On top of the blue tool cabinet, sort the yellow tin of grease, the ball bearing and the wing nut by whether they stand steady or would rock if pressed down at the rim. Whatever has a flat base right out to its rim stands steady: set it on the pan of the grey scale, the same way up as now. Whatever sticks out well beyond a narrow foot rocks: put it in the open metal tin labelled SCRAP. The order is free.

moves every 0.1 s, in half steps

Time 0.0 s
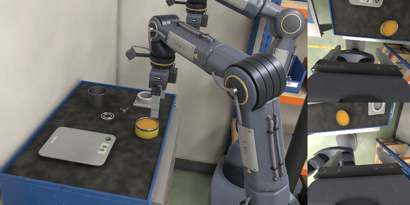C529 R540596525501600500519500598110e611564509 L512619459499600499516501599110e553563393

R503498497500500500460 L501498497
R492508501500498500460 L501498485
R476526505500492500460 L500500466
R457546510500486500500 L499498447
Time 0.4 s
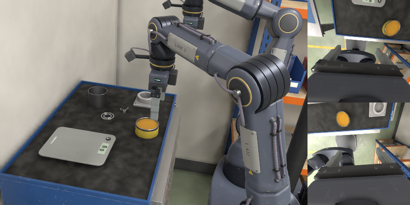C529 R536600526501600500515500599100e610564510 L511619454499600499517501599110e554563390

R442564518500484500460 L497496430
R431572522501482502460 L496496427
R424574520501480502460 L495498431
R426572519501480502467 L497500448
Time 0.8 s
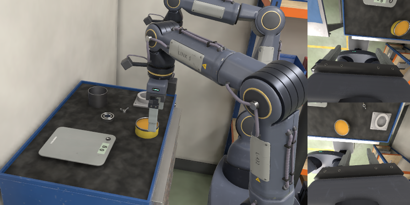C529 R521616531501600500501500600043e598565515 L510618440499600499516501599110e558562379

R429574523503480501500 L498498462
R433572521501480502500 L500498478
R431574522501480502500 L503498490
R431574520501480502500
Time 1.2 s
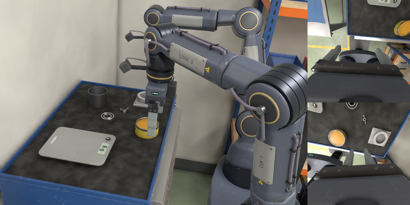C529 R505632536501600501486500599031e584568522 L510618436499600499516501599110e560562376

R429576516501478502500
R429576516501478502500
R430576518501480502500
R440576516500482500500
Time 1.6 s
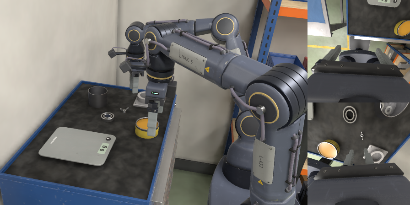C529 R490649540501600501470500596031e568576527 L510618436499600499516501599110e560562376

R454574513500484500500
R473564508501488502500
R488552502501492502500 L503498497
R497530499
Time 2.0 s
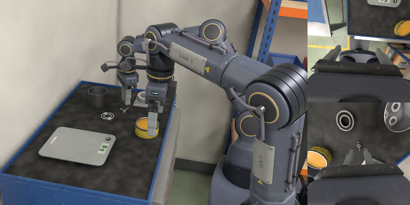C529 R484663542501600500463500593031e559583531 L510618436499600499516501599110e560562376

R501510497
hold
hold
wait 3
R503496497 L503498497
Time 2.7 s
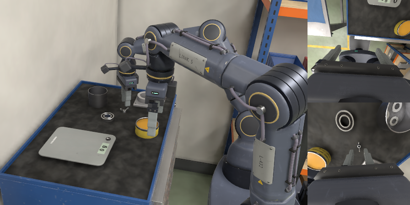C529 R484663542501600501463500593031e559583531 L510618436499600499516501599110e560562376

hold
hold
hold
R502516499
R500532500501498502500
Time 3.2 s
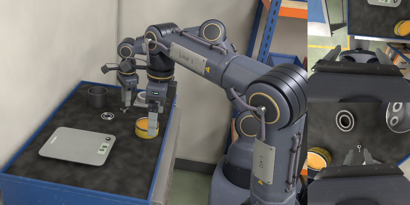C529 R484664541501600501463500593031e559584531 L510618436499600499516501599110e560562376

R499538498e490516512
R499532496500500500469
R499524498
R499514498
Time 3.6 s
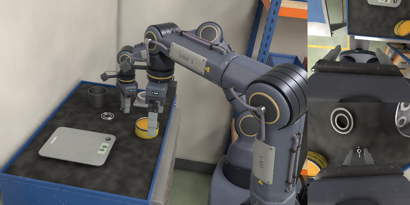C529 R484672541500600501462499593031e557586533 L510618436499600499516501599110e560562376

hold
R502496499
R502470499
R498444501
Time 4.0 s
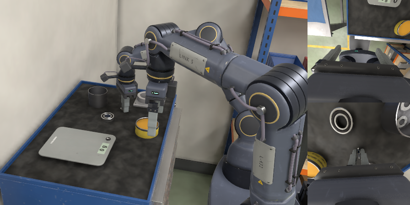C529 R484670542500600501462499593012e557586532 L510618436499600499516501599110e560562376

R492440501
R486450503
R491474504
R496490501
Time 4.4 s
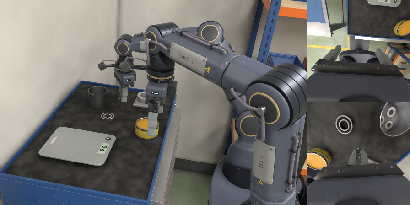C529 R481661543500600501462499593012e557585531 L510618436499600499516501599110e560562376

hold
hold
R488488507501504504500
R472478515500508506500
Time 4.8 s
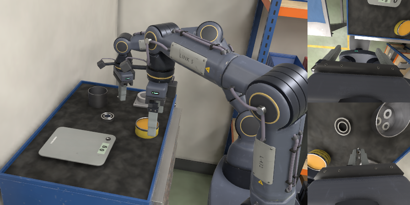C529 R479659544499600501464498593012e556585531 L510618436499600499516501599110e560562376

R460474519498516511500
R457476521496524519500
R454476524496526523500
R452478525497528525500
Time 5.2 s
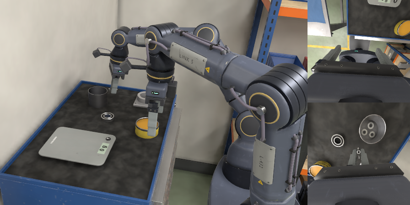C529 R469654549486599499481498598012e554587531 L510618436499600499516501599110e560562376

R450482525497528525500
R450486525496528523500
R455490523497526520500
R463496521498522518500
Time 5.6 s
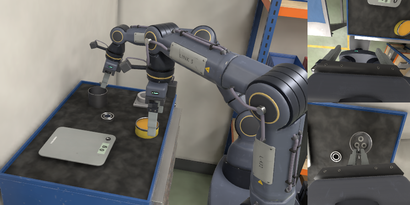C529 R459652554470595501501499600012e552590532 L510618436499600499516501599110e560562376

R472504515498514511500
R477510513500506506500
hold
R497500499
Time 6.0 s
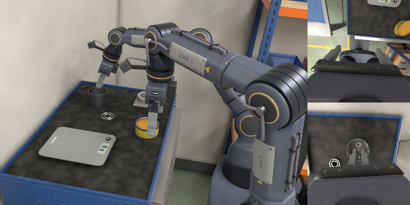C529 R455654557466594503506499600012e549592533 L510618436499600499516501599110e560562376

hold
hold
R499516498
R495536498
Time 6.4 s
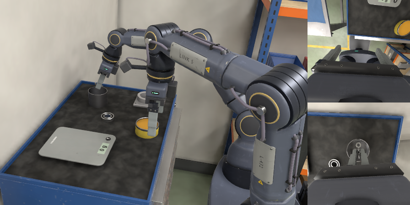C529 R454656557466594503506499600012e549593533 L510618436499600499516501599110e560562376

R490548497
R489550498
R492542497
R497534497
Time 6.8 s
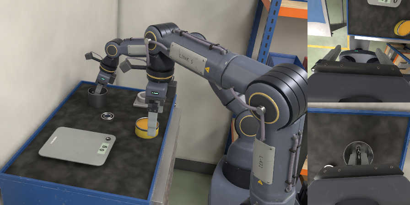C529 R452667556466594503506499600012e546597534 L510618436499600499516501599110e560562376

R499522498
R497514499500500500515
R499506498500500500508
hold
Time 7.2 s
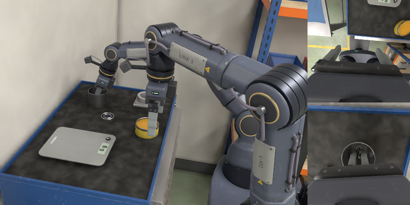C529 R451670556467594503506499600012e545599534 L510618436499600499516501599110e560562376

hold
hold
R501498497
hold
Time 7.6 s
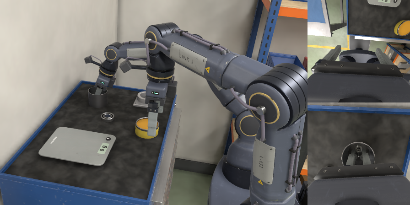C529 R451670556467594503506499600020e545599534 L510618436499600499516501599110e560562376

hold
hold
R507470497
R513442495
R518420491
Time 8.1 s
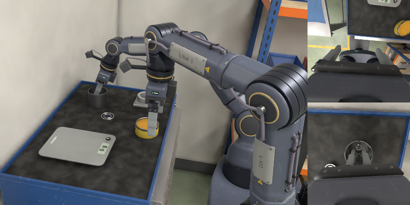C529 R453662556466594503506499600020e547596533 L510618436499600499516501599110e560562376

R525420486499500498540
R538440464499502496540e535460491
R547468437499504496540
R551502414500504496540
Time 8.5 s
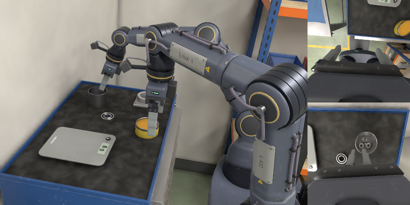C529 R461652547468595503508500600024e554586531 L510618436499600499516501599110e560562376

R549526404500504494540
R546536408499504492540
R539536423500504494531
R525534448499504496500
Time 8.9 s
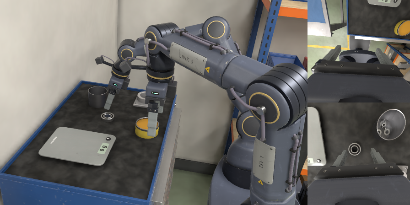C529 R469659529472596504511499599076e560579525 L510618436500600499516501599110e560562376

R515532466
R507520485
R504506494
hold
hold
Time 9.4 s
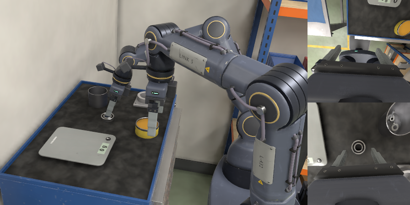C529 R470663526473596503511500599076e559579525 L510618436499600499516501599110e560562376

R497516499
R493532498
R493534498
R495528498500500500460
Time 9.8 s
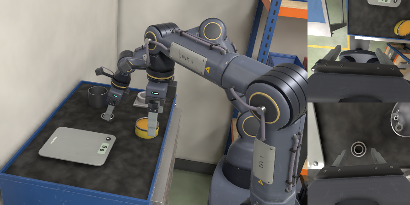C529 R469669526473596503511500599076e557581525 L510618436499600499516501599110e560562376

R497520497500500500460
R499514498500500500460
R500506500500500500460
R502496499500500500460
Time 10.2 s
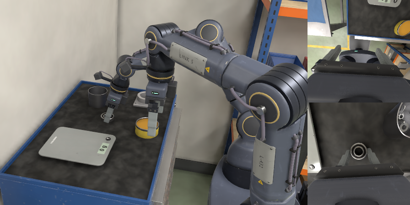C529 R468672526474596503511500599051e555582525 L510618436499600499516501599110e560562376

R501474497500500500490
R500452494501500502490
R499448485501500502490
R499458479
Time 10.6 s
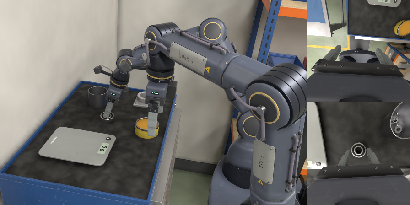C529 R468665524473596503511500599052e557580524 L510618436499600499516501599110e560562376

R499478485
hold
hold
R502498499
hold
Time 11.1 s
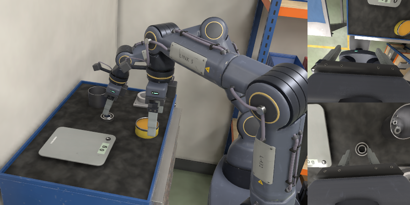C529 R468662523473596503511500599051e557579523 L510618436499600499516501599110e560562376

hold
R503500501500500500525
R508504510
R515510518
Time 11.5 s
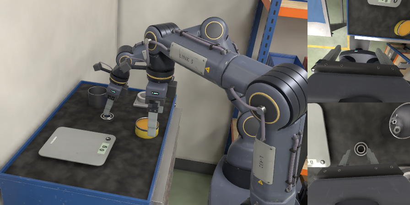C529 R468663524473596503511500599055e558579523 L510618436499600499516501599110e560562376

R514508514
hold
hold
hold
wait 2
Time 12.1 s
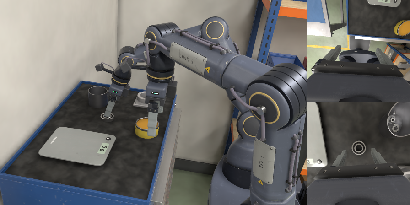C529 R470664526473596503511500599076e559579524 L510618436499600499516501599110e560562376

R499514498
R497530497502498499500
R495534498
R495530498500500500460
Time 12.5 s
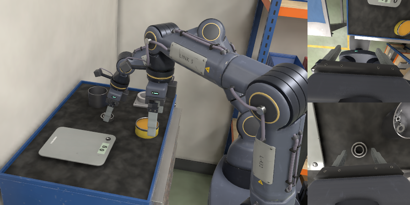C529 R468670525473596503510499599076e556581524 L510618436499600499516501599110e560562376

R497522499500500500460
R500514500500500500460
hold
R502496499501500502460
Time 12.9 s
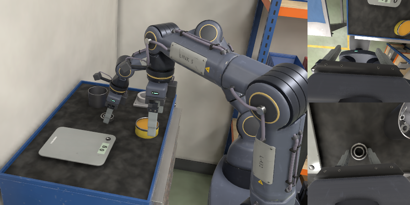C529 R468673525474596503511500599051e554582525 L510618436499600499516501599110e560562376

R501474497500500500460
R500454496500500500490
R499448485500500500490
R498458477500500500490
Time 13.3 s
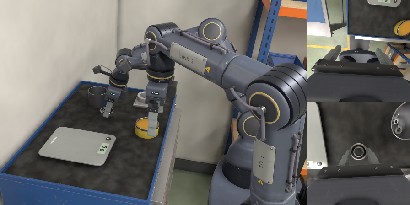C529 R468664524474596503511500599051e556580524 L510618436499600499516501599110e560562376

R497474482
R500490494
hold
hold
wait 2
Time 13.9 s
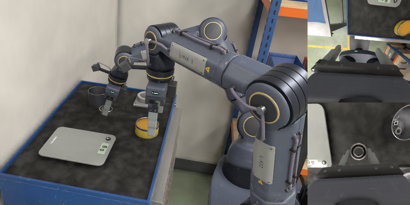C529 R467662522474596503511500599051e556579523 L510618436499600499516501599110e560562376

R495494474e493504498
R486490446501498502500
R482490419501494502500
R481490405500492500500
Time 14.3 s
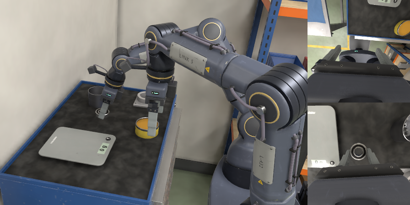C529 R464661512473596503509500600051e554580520 L510618436499600499516501599110e560562376

R478494397500492500500
R476498398500490500500
R478508414500492500500
R483520434500494500500
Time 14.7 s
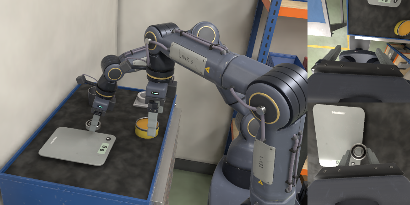C529 R459662491473596501502499600051e546581512 L510618436499600499516501599110e560562376

R490526461
R495526482
R500520494
R501514497500500500515
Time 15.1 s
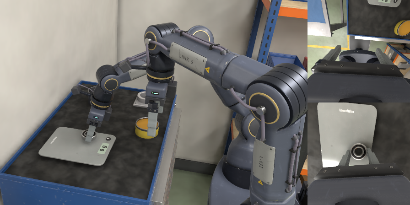C529 R457667486473596501501499600051e542583509 L510618436499600499516501599110e560562376

hold
hold
R502500499
hold
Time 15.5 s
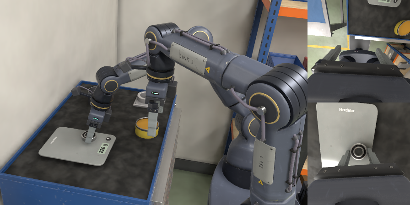C529 R457668486473596501501499600060e542584509 L510618436499600499516501599110e560562376

R502500499
hold
hold
hold
